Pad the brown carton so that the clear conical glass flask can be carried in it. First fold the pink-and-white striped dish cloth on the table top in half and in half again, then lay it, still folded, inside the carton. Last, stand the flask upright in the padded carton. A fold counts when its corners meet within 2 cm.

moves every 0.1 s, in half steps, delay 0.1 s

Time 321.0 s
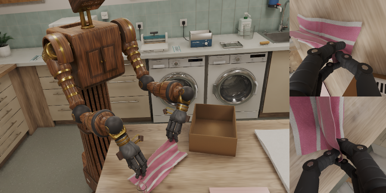C528 R478693433540587469569450448000t500496643i523494644m500510650r477493644e401664515 L517693487463581455551559563000t500504644i523506643m500489650r477504643e489657581

R487522511 L487522511
R488520509 L488520509
R491512507 L494510506
hold
L500500500
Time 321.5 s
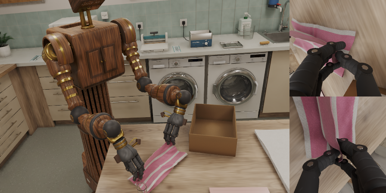C528 R474699436540587469569450448000t500496643i523494644m500510650r477493644e398667518 L515699489463581455551559563000t500504644i523506643m500489650r477504643e486661584

hold
hold
R508486495 L505482496500496500500
R514472488 L512466491500494500500
R518466485 L517460487500492500500
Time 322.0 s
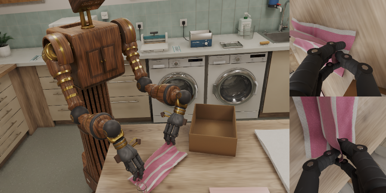C528 R475698436540587470569450448000t500496643i523494644m500510650r477493644e398667518 L515697489463581454550559564000t500504644i523506643m500489650r477504643e486660584

R518466485 L517460487500492500500
R518466485 L515458486500492500500
R519468483 L518460485500490500500
R522476478 L523468481500488500500
R526484476 L524480479500488500500
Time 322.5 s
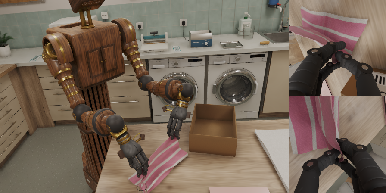C528 R481688431540587470569450447000t500496643i523494644m500510650r477493644e406659511 L521685484468581451544559568000t500504644i523506643m500489650r477504643e490655579

R529496475 L527492479500486500500
R527508479 L527502479500486500500
R519516483 L519510483498490499500
R511522490 L511518493499494497500
R505524496 L504522498
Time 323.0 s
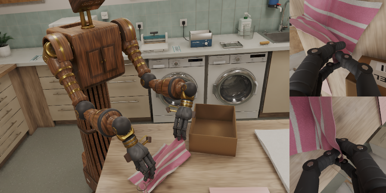C528 R488690425540587470569450447000t500497643i523494644m500510650r477493644e410654507 L527686478473581448536559572000t500504644i523506643m500489650r477504643e492652577

R503522499 L500520500
R500514500 L499512502
hold
hold
hold
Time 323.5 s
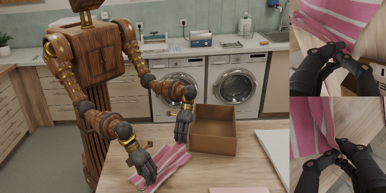C528 R488694424540587470569450448000t500497643i523494644m500510650r477493644e410654507 L527689478474581448536558573000t500504644i523506643m500489650r477504643e492652578

hold
R490506508 L491508507500502500500
R484512516 L485518514500506500500
R480514518 L480522518500508500500
R479514520 L480520518500510500500
R480514518 L480520518499510502500
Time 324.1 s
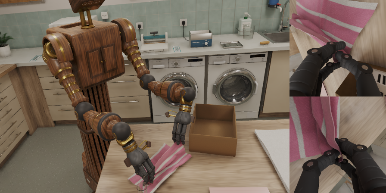C528 R485697427540587470569450448000t500497643i523494644m500510650r477493644e406659511 L524693481472581449540558571000t500504644i523506643m500489650r477504643e490656580

R481514517 L481518517500508500500
R481512517 L484518516500508500500
R482510515 L484518516500510500500
R485510514 L485514514502508501500
R485508514 L483514513502508501500
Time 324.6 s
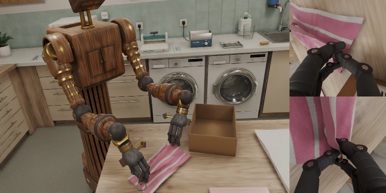C528 R480700432540586469569450448000t500497643i523494644m500510650r477493644e402664515 L519699486467581451545559567000t500504644i523506643m500489650r477504643e487659583

R485508514 L486514512500508500500
R485508514 L486512512500508500500
R486508512 L486510512500508500500
R487506511 L487510511500508500500
R491504507 L491506507
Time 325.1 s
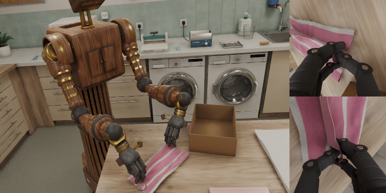C528 R476703436540587470569450448000t500497643i523494644m500510650r477493644e398668519 L515702489464581454550558564000t500504644i523506643m500489650r477504643e485661585

hold
hold
hold
L498500503
L494500506
L491500507
